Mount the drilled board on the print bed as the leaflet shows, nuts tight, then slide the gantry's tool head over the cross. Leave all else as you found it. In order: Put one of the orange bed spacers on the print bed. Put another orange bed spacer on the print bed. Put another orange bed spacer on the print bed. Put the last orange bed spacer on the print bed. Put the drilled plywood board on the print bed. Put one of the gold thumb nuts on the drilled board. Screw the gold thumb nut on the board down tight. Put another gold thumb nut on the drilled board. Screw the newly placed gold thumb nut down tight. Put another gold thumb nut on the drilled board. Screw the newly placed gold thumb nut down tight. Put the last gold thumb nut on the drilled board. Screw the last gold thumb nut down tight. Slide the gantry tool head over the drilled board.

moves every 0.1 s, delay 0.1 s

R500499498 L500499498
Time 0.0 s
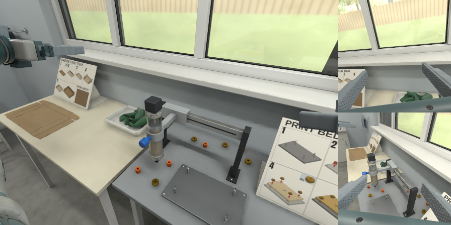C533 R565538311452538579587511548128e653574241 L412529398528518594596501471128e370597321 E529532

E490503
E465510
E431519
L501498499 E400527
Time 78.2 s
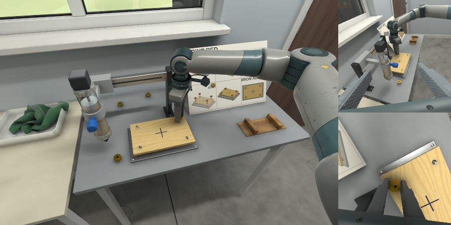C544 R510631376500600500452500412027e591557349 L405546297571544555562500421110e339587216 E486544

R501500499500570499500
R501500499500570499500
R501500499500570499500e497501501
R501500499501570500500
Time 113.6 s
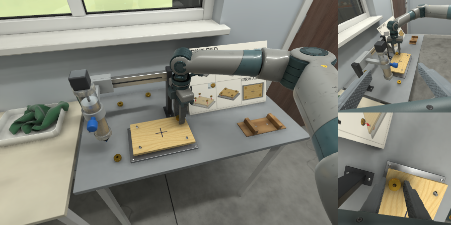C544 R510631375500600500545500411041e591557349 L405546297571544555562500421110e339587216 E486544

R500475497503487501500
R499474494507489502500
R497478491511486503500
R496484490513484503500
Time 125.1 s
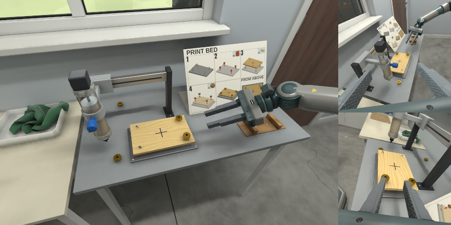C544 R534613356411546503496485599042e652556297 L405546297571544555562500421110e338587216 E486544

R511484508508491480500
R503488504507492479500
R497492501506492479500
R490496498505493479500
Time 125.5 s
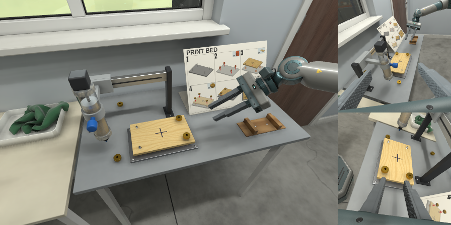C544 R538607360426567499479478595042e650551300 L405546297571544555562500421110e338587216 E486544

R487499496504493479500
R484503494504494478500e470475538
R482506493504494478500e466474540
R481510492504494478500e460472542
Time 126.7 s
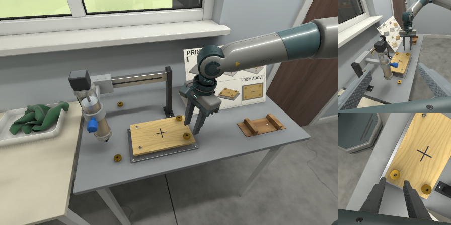C544 R520620352489599499447495585042e608530339 L405547297571544555562500421110e339587216 E486544

R494510495501498494500
hold
hold
hold
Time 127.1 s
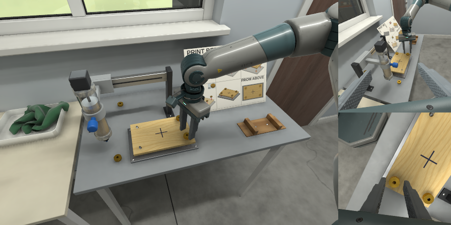C544 R517625350500600500444500583042e597529344 L405547297571544555562500421110e339587216 E486544

hold
R501503500
R502507501
R502511501
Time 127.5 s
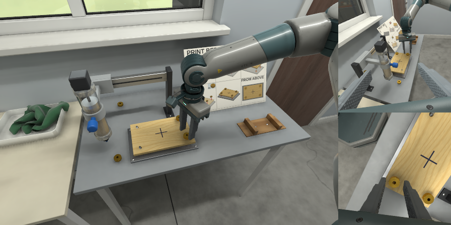C544 R517625350500600500444500583042e597529344 L405547297571544555562500421110e339587216 E486544

R502513500
R501513499
R501512499500496500500
R501508499500477501500e499505501
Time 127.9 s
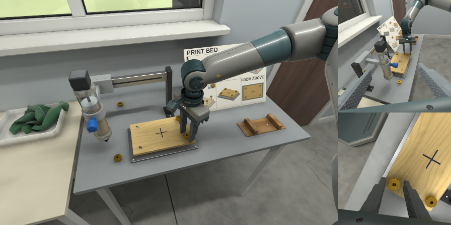C544 R517630351500600500444500583042e596532345 L405547297571544555562500421110e339587216 E486544

R501504499500456501500e498504501
R501500500501440500500e501500500
R501499499501434500500
R501499499501432500500
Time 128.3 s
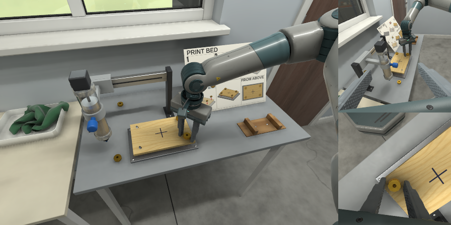C544 R517631351500600500411500546042e596533345 L405546297571544555562500421110e339587216 E486544

R501499499500432500500e498503501
R501499500500432500500
R501500500500432500500e498500501
R501500499500432500500
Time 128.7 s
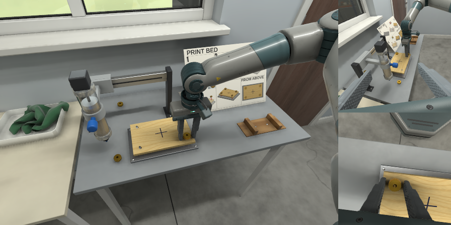C544 R517631351500600500405500468042e596534345 L405547297571544555562500421110e339587216 E486544

R501500499501436500500
R501499499501454500500
hold
hold
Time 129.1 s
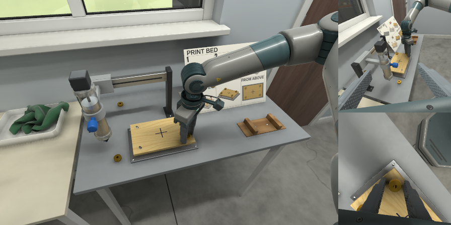C544 R517632351500600500445500416042e597535345 L405547297571544555562500421110e339587216 E486544

R500499500500498500460
R500499500500500500460
R501499500500500500463
Re498497500
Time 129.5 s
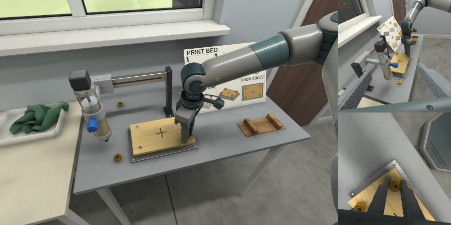C544 R517631351500600500449500414027e597535346 L405547297571544555562500421110e339587216 E486544

R501500500
hold
R501501500500504500500
R501501500500523500500
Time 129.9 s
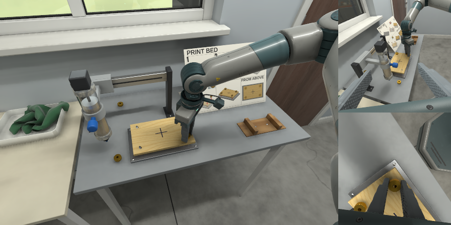C544 R517631351500600500449500414027e596534346 L405547297571544555562500421110e339587216 E486544

R501501500500546500500
R501501500500563500500e498500501
R501501500500569501500
R501501500500571501500e499498500
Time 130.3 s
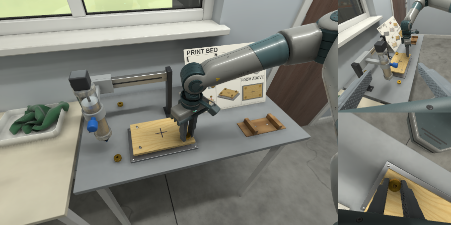C544 R517632351500600500413500450027e596534346 L405547297571544555562500421110e339587216 E486544

R501501500500572501500
R501501500500572501500
R501501500500572501500e499500500
R501501500500572501500
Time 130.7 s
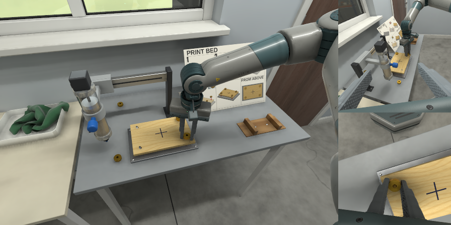C544 R517632351500600500405500530027e596534346 L405547297571544555562500421110e339587216 E486544

R501500500500572501500
R500500500500572501500e499500500
R500500500500572501500
R500500500500572501500e499498500
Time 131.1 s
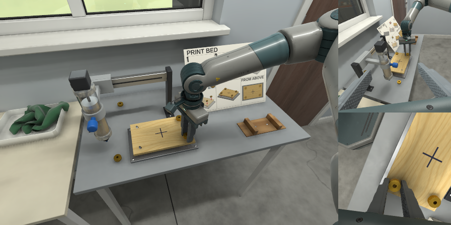C544 R517631351500600500449500586027e596533346 L405547297571544555562500421110e339587216 E486544

R500500500500572501500
R500500500500572501500e499498500
R500500501500572500500
R500500501500572500500
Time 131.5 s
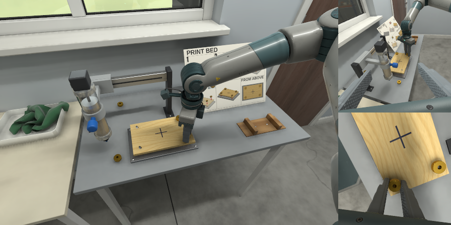C544 R517632351500600500540500592027e596533346 L405547297571544555562500421110e339587216 E486544

R500500501500572500500e500498500
R500500501500572501500
R500500501501572500500
R501500501501572500500e500497500
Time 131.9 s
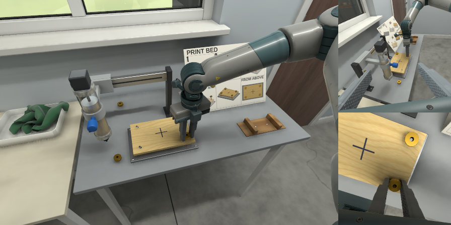C544 R517631351500600500595500533027e595532346 L405546297571544555562500421110e339587216 E486544

R501500501500572500500
R501500501500572500500
R501500501500572500500e499497500
R501500501501572500500
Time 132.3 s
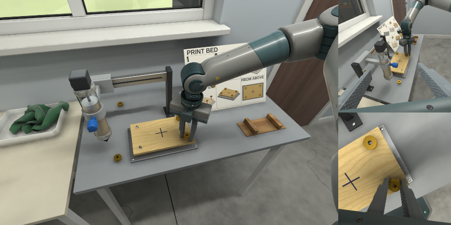C544 R517631351500600500588500452027e595531346 L405546297571544556562500421110e339587216 E486544

R501500501500568500500
R501500501500549500500
R501500501500527500500
hold
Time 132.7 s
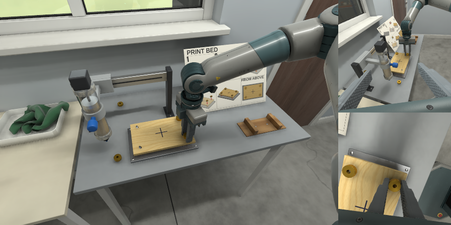C544 R517631351500600500536500407027e595531345 L405546297571544555562500421110e339587216 E486544

hold
hold
hold
R501500501500500500510
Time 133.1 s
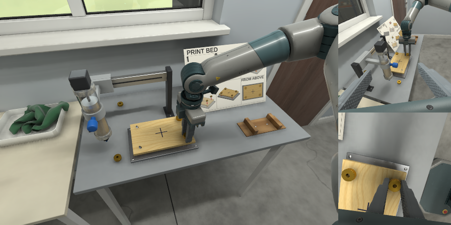C544 R517631351500600500532500405027e595531346 L405546297571544556562500421110e339587216 E486544

R501500501500500500509
hold
hold
R502499499501488500500
